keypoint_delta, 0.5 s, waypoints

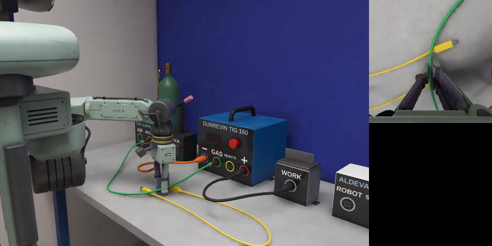R -66 426 959, 0 100 0, -42 0 91, 5. Base. Camera 450, 0 22 98, 100 0 0

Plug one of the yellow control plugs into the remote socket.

R495477507498499504503499496 B500500500
